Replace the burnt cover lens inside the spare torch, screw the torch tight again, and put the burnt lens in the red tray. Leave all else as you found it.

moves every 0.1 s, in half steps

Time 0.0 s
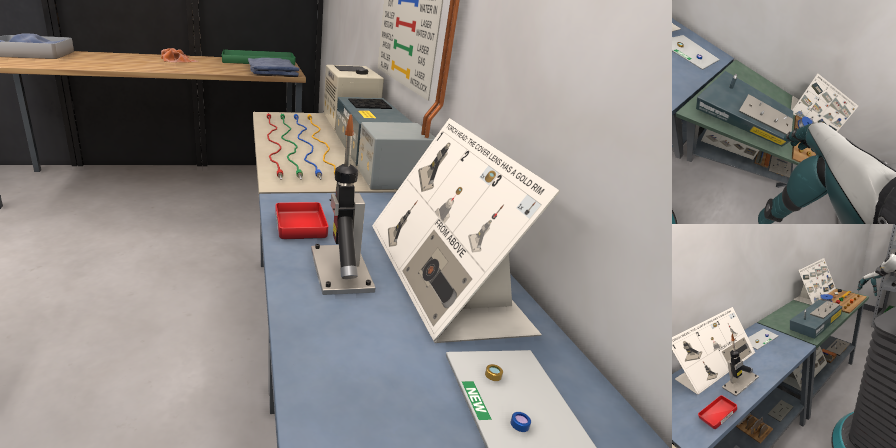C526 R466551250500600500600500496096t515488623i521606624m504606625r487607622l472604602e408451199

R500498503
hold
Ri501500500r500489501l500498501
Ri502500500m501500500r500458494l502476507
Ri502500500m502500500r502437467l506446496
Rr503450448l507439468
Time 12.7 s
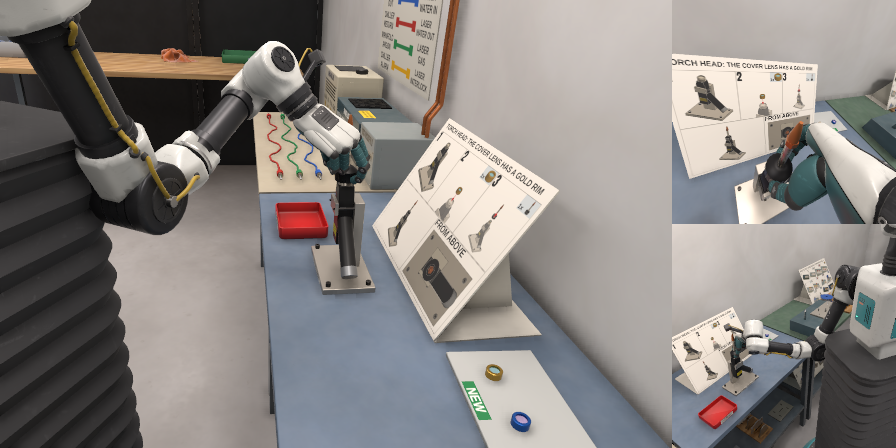C526 R509577464517593533588500453034t516521624i524571625m506569625r490540559l479540553e439566401

R507498496500396500500t503534488i498482495m499485494l500501498
R506496497501396499500
R506496500501402499500t502534488r500501499l500501499
R503496500500406500500i497482495
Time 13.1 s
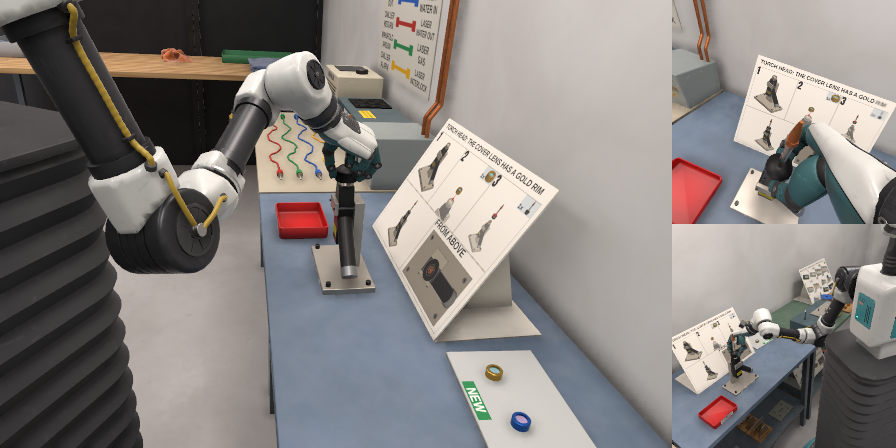C526 R510577464491593536597500525033t516522624i525571625m505569625r490541557l478541551e454567377

R501496501500408500500
R501496501501410501500r499502499
R501498501500412503500
R500498503499414501500
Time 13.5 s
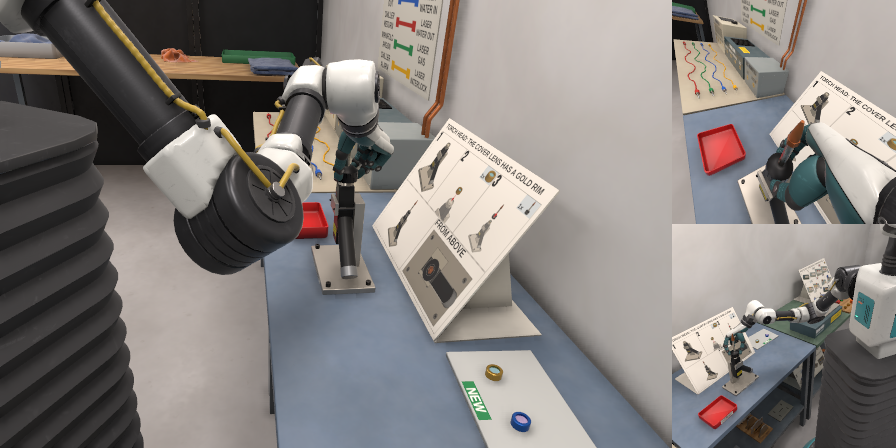C526 R510577464471593523561500579033t514523624i525572626m505571625r490543556l478541551e478552360

R500500503499416501500t503531489i497480494m501483494
R500500503500418503500
R500500503500416503500
R499498504499412501500
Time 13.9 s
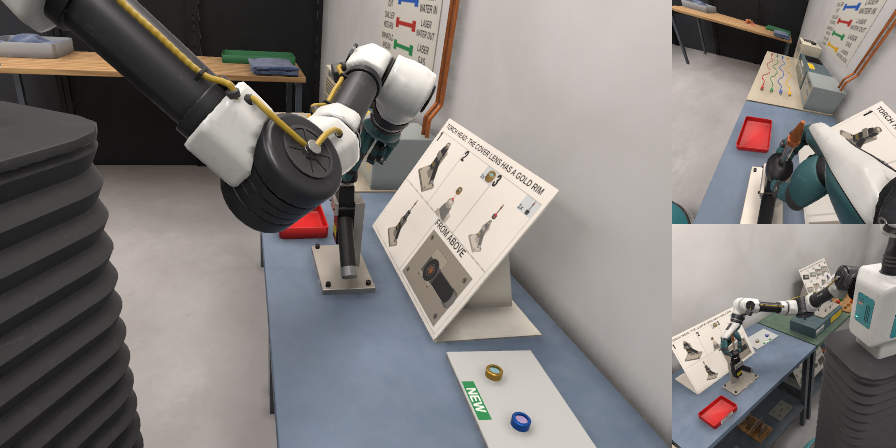C526 R511577464463593502505500600033t514523624i525572626m506571625r490543556l478541551e488544369

R496498504499406501500
R494498503499406501500
R494498503499412501500t505531489
R493498501499428501500
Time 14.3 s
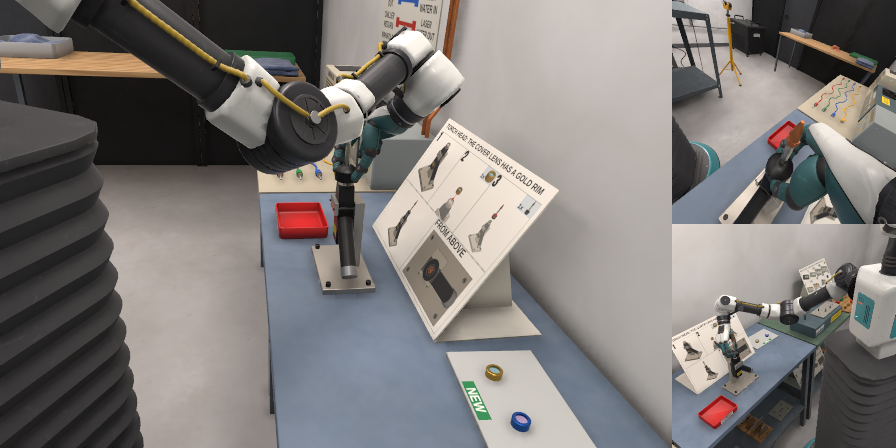C526 R511577465469593479444500583033t514523624i525571626m506571625r490543556l478541551e486540397

R493498499500454500500
R494498497500478500500
hold
hold
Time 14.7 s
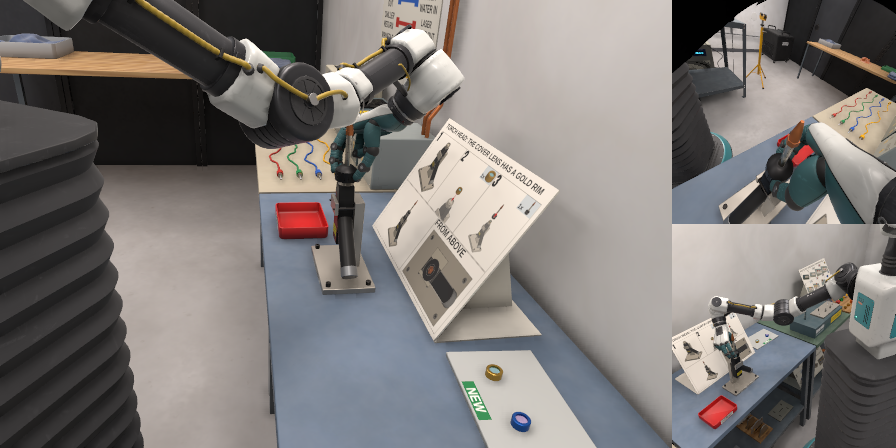C526 R511577465472593475432500573033t514523624i525571626m506570625r490543556l478541551e485536407

hold
Rt503517496i498490497m500491497
R496498496500506500500t500501500i500500501m500499500
R497498494500522500500t500498500i500502500m500502500
R499498493499540499500t500496500i500504500m500504500
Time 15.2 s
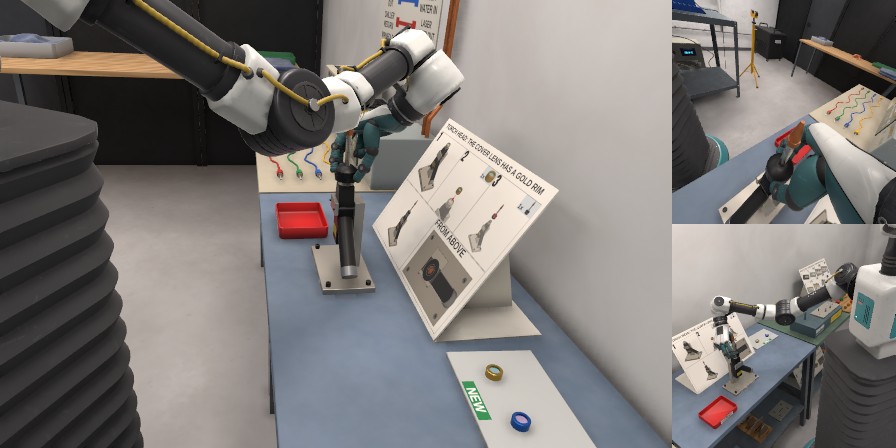C526 R511577465470593477439500579037t514521624i525573626m506573625r490543556l478541551e485537404

R501500493499566499500t501496500i500504499m500504500
R503498492500586500500
R500496489501594501500
R497494491501592501500
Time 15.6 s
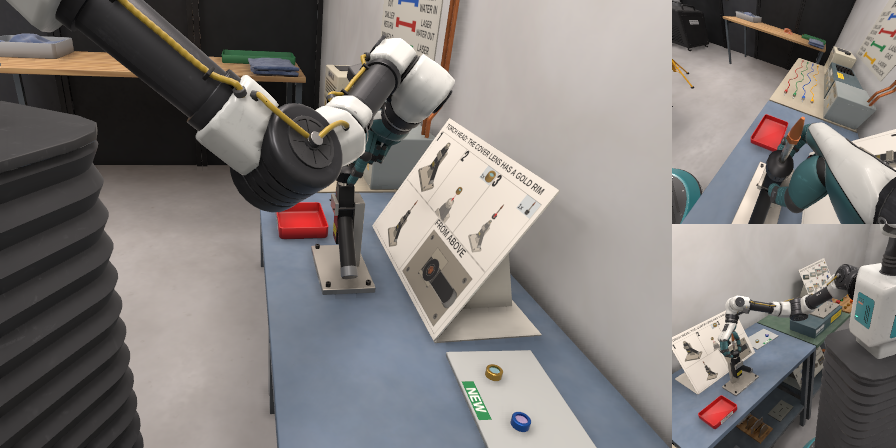C526 R511577464463593497494501600045t514517624i525578625m506576625r490543556l478541551e488544379

R494494494501592501500
R492494497503588500500
R492494497503584500500
R492494497503586500500m500499500
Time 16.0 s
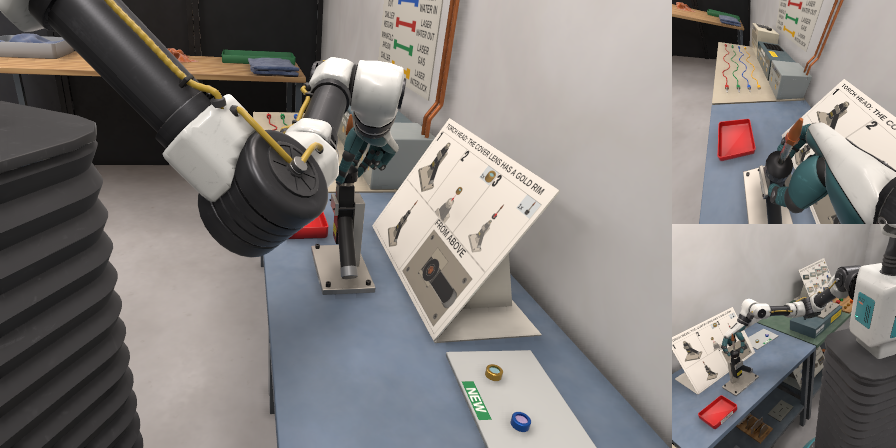C526 R510577463468593520554501584044t514517624i525577625m506576625r490543556l478541551e484546360

R490496498501586499500i499499500r500500503l500499502
R490496498501588499500r500499504l501498505
R490496498500590500500t500501500r500498507l500499504
R492496500500594500500m500501500
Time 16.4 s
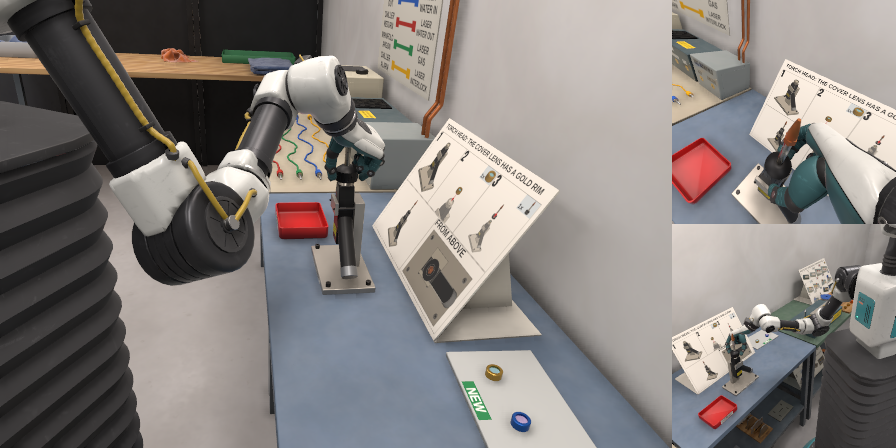C526 R510577463486593535594500535043t514517624i524576625m506575625r490541562l478540555e466561366

R490496501500596500500r500500503l500500502
R489498503499600499500r500500502
R487498504499604499500r500500502
R487498507499610499500l500500502
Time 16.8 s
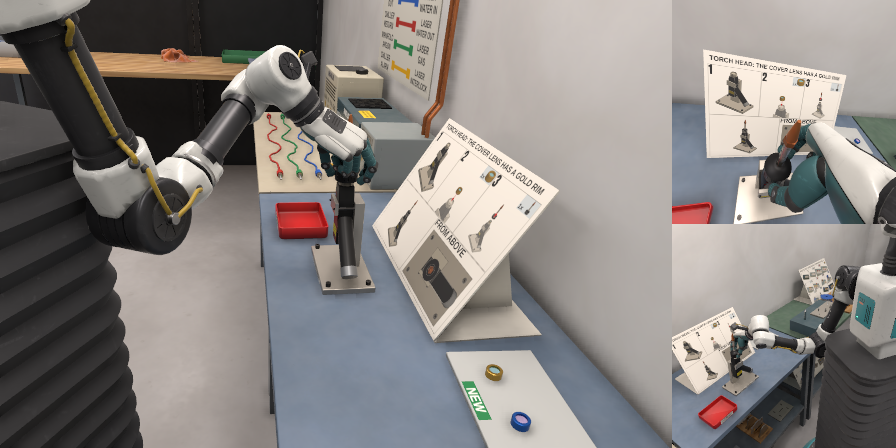C526 R509577463513593535593501464043t515518624i524576625m506576625r490541565l478540557e442568391

R490496507499610499500r500500501
R493494507499596499500r500499501
R496494504500572500500l501500501
R497494503500548500500
